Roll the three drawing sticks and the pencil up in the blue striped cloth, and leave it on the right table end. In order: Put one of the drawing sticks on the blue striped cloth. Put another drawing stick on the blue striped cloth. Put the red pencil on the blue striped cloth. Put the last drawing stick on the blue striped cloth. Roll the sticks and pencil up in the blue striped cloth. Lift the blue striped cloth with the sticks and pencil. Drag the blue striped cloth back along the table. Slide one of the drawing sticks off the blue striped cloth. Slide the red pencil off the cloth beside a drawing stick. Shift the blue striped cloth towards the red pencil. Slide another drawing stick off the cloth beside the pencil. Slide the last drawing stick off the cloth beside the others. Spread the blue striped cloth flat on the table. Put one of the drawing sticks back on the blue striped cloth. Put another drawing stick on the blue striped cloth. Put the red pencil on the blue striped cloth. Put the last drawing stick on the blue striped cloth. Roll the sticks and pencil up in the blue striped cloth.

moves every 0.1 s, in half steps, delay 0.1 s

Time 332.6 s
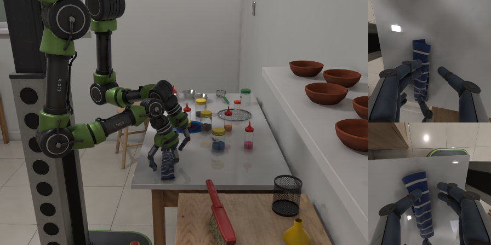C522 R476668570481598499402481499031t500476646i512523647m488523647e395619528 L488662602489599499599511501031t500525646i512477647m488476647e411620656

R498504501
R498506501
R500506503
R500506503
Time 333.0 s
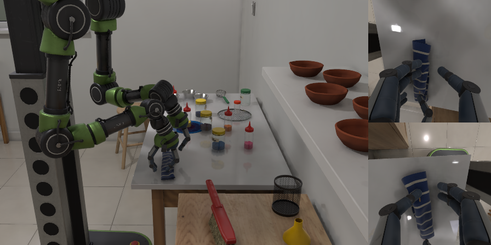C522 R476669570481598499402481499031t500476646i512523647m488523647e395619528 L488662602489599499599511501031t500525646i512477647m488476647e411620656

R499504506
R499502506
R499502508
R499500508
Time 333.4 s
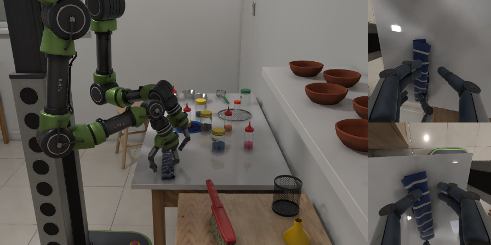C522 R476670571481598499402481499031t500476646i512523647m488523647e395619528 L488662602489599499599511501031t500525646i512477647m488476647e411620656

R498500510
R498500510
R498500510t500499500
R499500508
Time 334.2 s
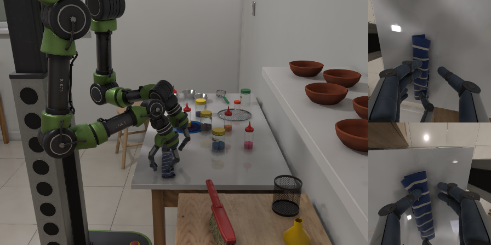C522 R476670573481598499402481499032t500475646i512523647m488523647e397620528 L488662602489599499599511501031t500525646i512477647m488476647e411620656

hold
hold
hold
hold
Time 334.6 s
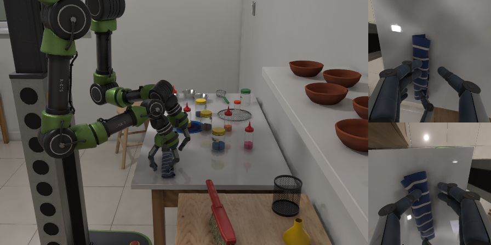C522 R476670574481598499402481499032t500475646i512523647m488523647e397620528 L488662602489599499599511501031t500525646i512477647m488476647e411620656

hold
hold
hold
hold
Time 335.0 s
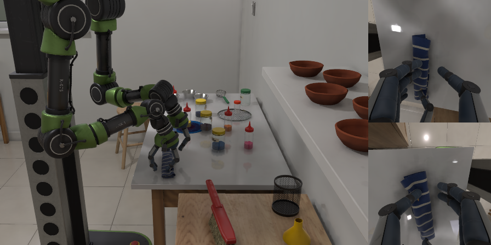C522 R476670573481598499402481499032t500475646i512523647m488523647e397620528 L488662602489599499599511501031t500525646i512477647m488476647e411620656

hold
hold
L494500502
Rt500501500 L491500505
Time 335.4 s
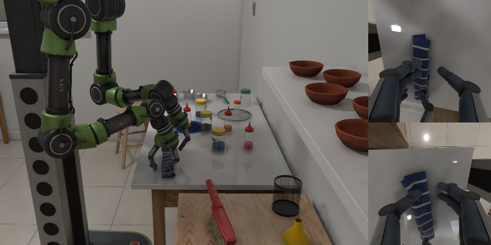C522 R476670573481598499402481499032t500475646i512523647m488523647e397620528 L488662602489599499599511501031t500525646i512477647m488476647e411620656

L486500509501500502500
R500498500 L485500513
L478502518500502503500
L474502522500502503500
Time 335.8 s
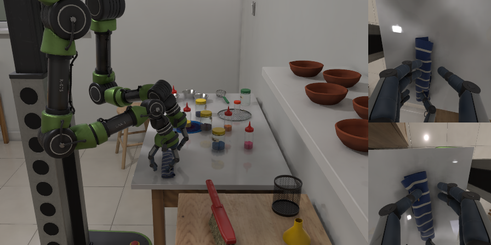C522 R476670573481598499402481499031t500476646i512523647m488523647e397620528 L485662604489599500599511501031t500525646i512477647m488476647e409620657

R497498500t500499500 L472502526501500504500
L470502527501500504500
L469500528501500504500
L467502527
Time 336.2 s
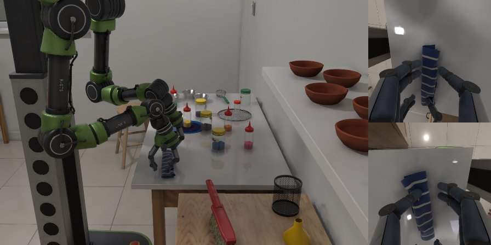C522 R476670573481598499402481499031t500475646i512523647m488523647e397620528 L481663608486599500599514501031t500525646i512477647m488476647e405619660

L466504525500500503500
L467508522500500503500
L468512521
R500498500 L471516518
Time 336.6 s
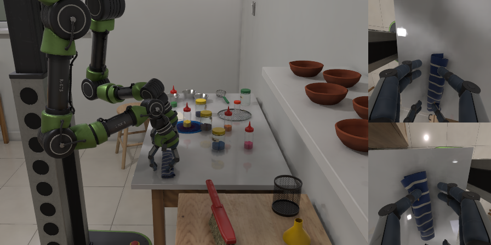C522 R476670573481598499402481499032t500475646i512523647m488523647e397620528 L475664612485599500599515501031t500525646i512477647m488476647e400618664

L476520515
R500496500 L480524511
L488526507
L493524504
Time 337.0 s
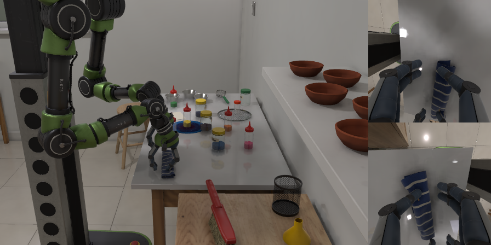C522 R476669573481598499402481499032t500475646i512523647m488523647e397620528 L471668615484599500599516500031t500525646i512477647m488476647e395616668

L497518500
L497514500
hold
hold
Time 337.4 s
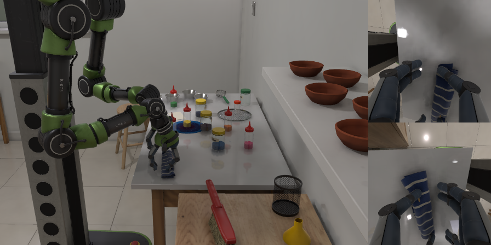C522 R476669573481598499402481499032t500475646i512523647m488523647e397620528 L471671615484599500599516500031t500525646i512477647m488476647e395615669

L500500500
hold
hold
hold
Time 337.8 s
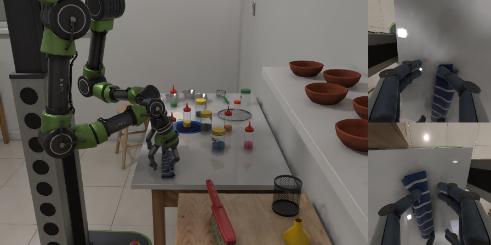C522 R476669573481598499402481499032t500475646i512523647m488523647e397620528 L471671615484599500599516500031t500525646i512477647m488476647e394615669

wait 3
L499502498
hold
L498502501
L498502501
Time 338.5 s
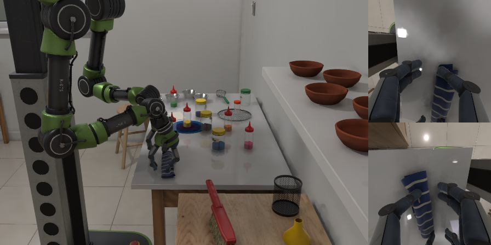C522 R476669573481598499402481499032t500475646i512523647m488523647e397620528 L471671615484599500599516500031t500525646i512477647m488476647e395615669

hold
hold
hold
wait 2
L499502498
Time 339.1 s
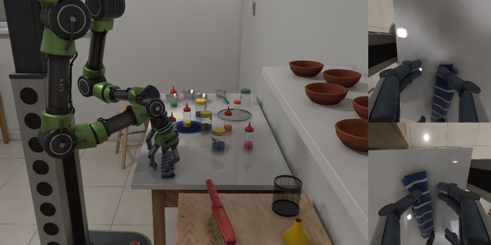C522 R476669573481598499402481499032t500475646i512523647m488523647e397620528 L471671615485599500599515500031t500524646i512477647m488476647e394615669

L499502496
L498502494t500501500
L499500493
L499500493t500501500
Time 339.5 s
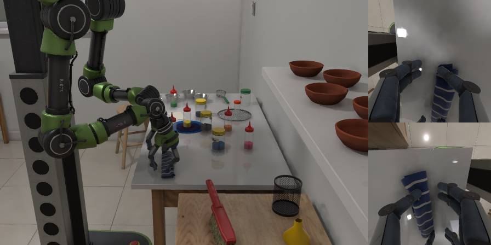C522 R476669573481598499402481499032t500475646i512523647m488523647e397620528 L470672614485599500599515500030t500524645i512477647m488476647e395615669

L499502493
L499502493
L499500493
L499500493
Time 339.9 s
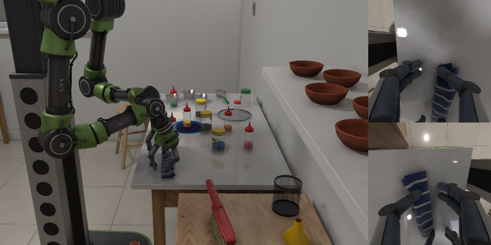C522 R476669573481598499402481499032t500475646i512523647m488523647e397620528 L471672613485599500599515501030t500524645i512477647m488476647e396616669

L499500493
L499502493
hold
Lt500502501
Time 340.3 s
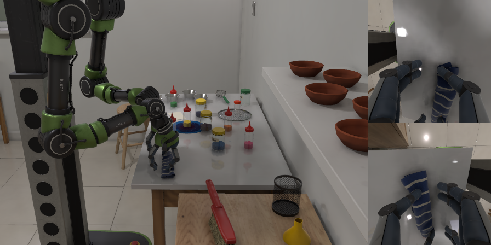C522 R476669573481598499402481499032t500475646i512523647m488523647e397620528 L471672612485599500599515500030t500524645i512477647m488476647e397616668

hold
hold
hold
hold
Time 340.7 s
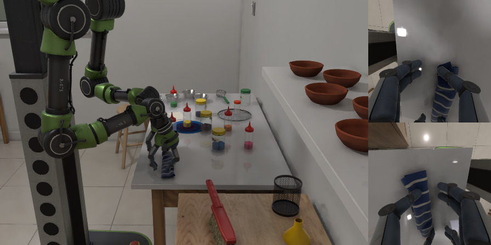C522 R476669573481598499402481499032t500475646i512523647m488523647e397620528 L471672612485599500599515500030t500524645i512477647m488476647e397616668

Lt500503501
hold
hold
hold
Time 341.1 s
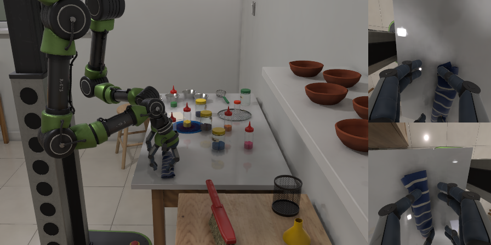C522 R476669573481598499402481499032t500475646i512523647m488523647e397620528 L471672612485599500599515500031t500524645i512477647m488476647e397616668

hold
hold
hold
L499502498
L499500496
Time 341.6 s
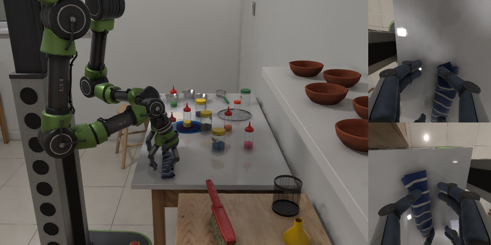C522 R476669573481598499402481499032t500475646i512523647m488523647e397620528 L471672612485599500599515500031t500524645i512477647m488476647e397616668

L499500493
L499502493
L499502493
L499502493
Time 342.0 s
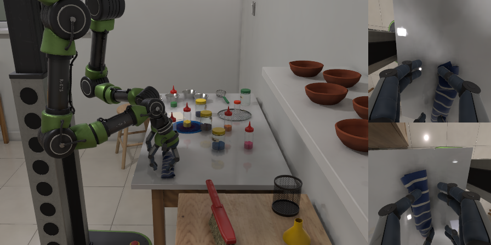C522 R476669573481598499402481499032t500475646i512523647m488523647e397620528 L471671611485599500599515501031t500525646i512477647m488476647e398616668

L499502493
L499502493t500502500
L501500492
L501500492
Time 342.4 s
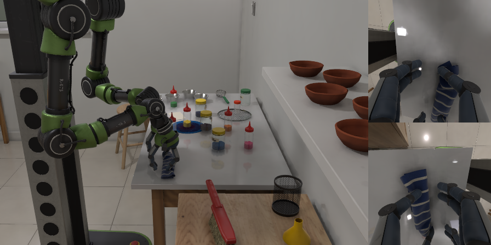C522 R476669573481598499402481499032t500475646i512523647m488523647e397620528 L471671610485599500599515501031t500525646i512477647m488476647e398617668

hold
hold
hold
hold
Lt500500501
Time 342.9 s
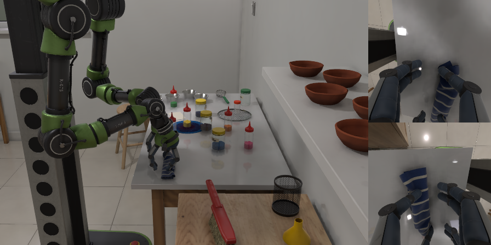C522 R476669573481598499402481499032t500475646i512523647m488523647e397620528 L471671609485599500599515500032t500526646i512477647m488476647e399617668

Lt500499500
R498498501
R498494501
R498490501
R499488498
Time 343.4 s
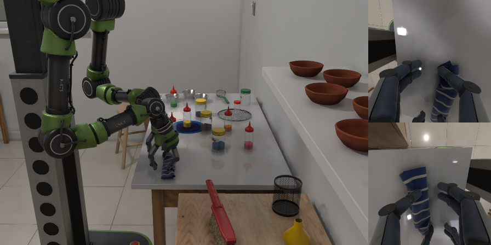C522 R476669574481598499402481499032t500475646i512523647m488523647e397620528 L471671609485599500599515500031t500525645i512477647m488476647e399617668

R499488496
R498490491
R500492490
R501494486
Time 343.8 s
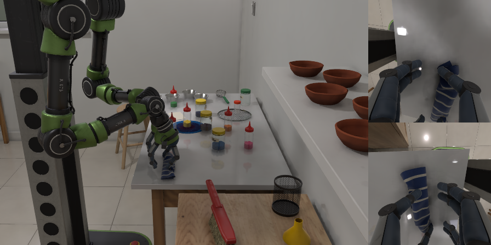C522 R476667573481598499402481499032t500475646i512523647m488523647e397620528 L471671609484599500599516500031t500525645i512477647m488476647e399617668

R504496486
R504498486
R503498487
R501498489
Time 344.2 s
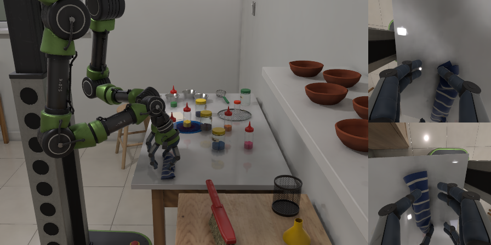C522 R477666570481598499402481499032t500475646i512523647m488523647e396619528 L471671609484599500599516500031t500525645i512477647m488476647e399617668

hold
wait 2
R500500500
R501502502
R504504502
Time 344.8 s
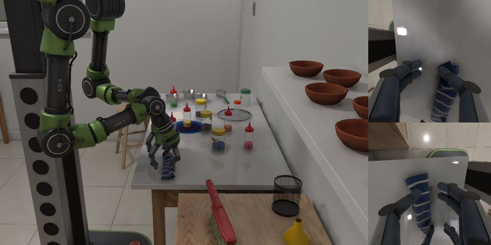C522 R477666569481598499402481499032t500475646i512523647m488523647e395619528 L471671609484599500599516500031t500525645i512477647m488476647e399617668

R504506502
R504506502
R504508502 Lt500499501
R504508502
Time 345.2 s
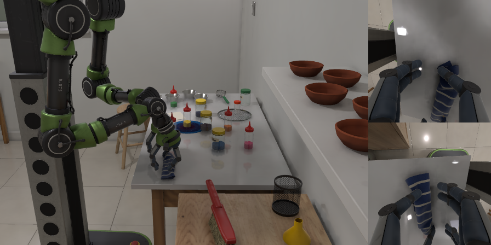C522 R478667570481598499402481499032t500475646i512523647m488523647e396620529 L471671609484599500599516500031t500525645i512477647m488476647e399617668

R504508502 Lt500499500
R504506505
R501504507 Lt500501500
R500504510 Lt500501500
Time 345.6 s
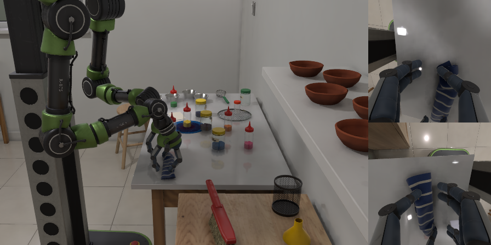C522 R478669570481598499402481499032t500475646i512523647m488523647e397620529 L471671609485599500599515500030t500524646i512477647m488476647e399617668

R499504511
R499502511 Lt500501500
R499500511
R499500511 Lt500501500
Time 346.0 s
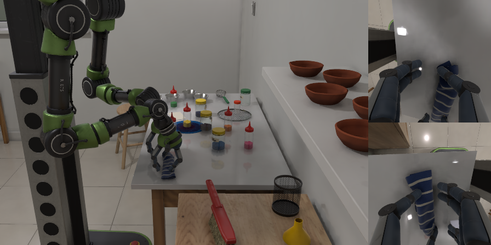C522 R479669572481598499402481499032t500475646i512523647m488523647e398620529 L471671609484599500599516500030t500524646i512477647m488476647e399617668

R499500511
R499498511
R499498511 Lt500501500
R499498508
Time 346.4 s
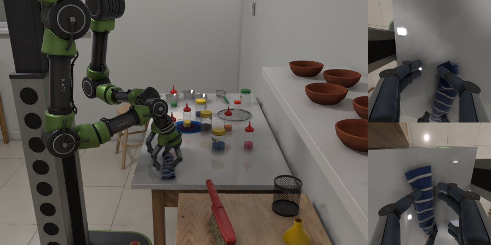C522 R479669574481598499402481499032t500475646i512523647m488523647e399620530 L471671609484599500599516500031t500524645i512477647m488476647e399617668

R499500506
R500500503 Lt500501500
hold
hold
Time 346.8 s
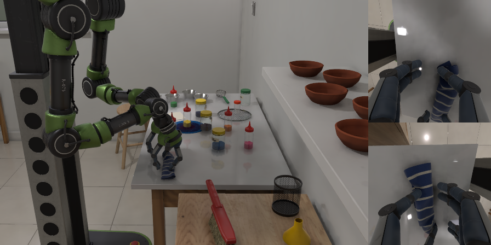C522 R479669575481598499402481499032t500475646i512523647m488523647e400620530 L471672609484599500599516500031t500524645i512477647m488476647e399617668

hold
hold
hold
hold
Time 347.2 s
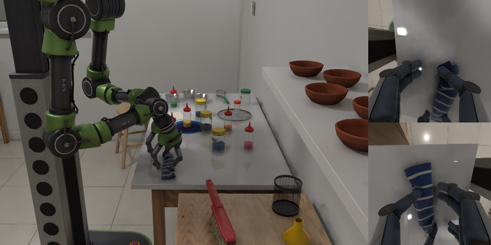C522 R479669575481598499402481499032t500475646i512523647m488523647e400620530 L471672609484599500599516500031t500525645i512477647m488476647e399617668

hold
hold
Lt500501501
hold
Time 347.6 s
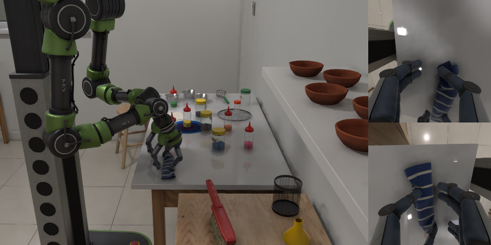C522 R479669575481598499402481499032t500475646i512523647m488523647e400620530 L471672609484599500599516500031t500525645i512477647m488476647e399617668

hold
hold
hold
hold
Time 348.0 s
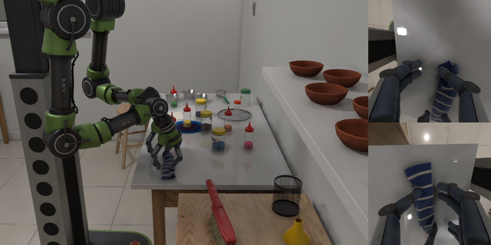C522 R479669575481598499402481499032t500475646i512523647m488523647e400620530 L471671609484599500599516500031t500525646i512477647m488476647e399617668

hold
hold
Lt500501500
hold
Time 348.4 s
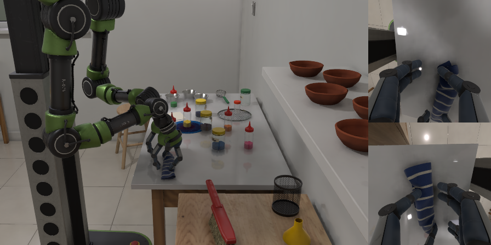C522 R479669575481598499402481499032t500475646i512523647m488523647e400620530 L471671609485599500599515500031t500525646i512477647m488476647e399617668

hold
hold
hold
hold
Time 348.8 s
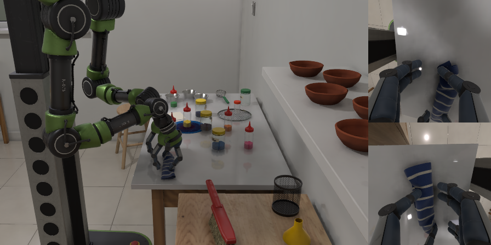C522 R479669575481598499402481499032t500475646i512523647m488523647e400620530 L471671609484599500599516500031t500525646i512477647m488476647e399617668

hold
hold
hold
hold
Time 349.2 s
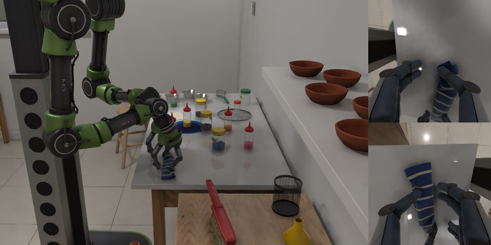C522 R479669575481598499402481499032t500475646i512523647m488523647e400620530 L471671609484599500599516500031t500525646i512477647m488476647e399617668

hold
hold
Lt500502500
hold
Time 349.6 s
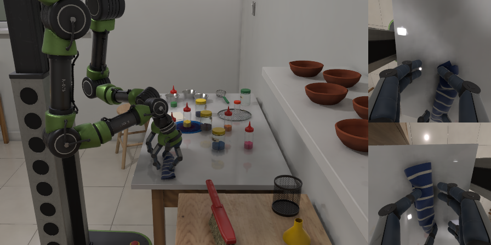C522 R479669575481598499402481499032t500475646i512523647m488523647e400620530 L471671609484599500599516500031t500525646i512477647m488476647e399617668

hold
Lt500501500
hold
hold
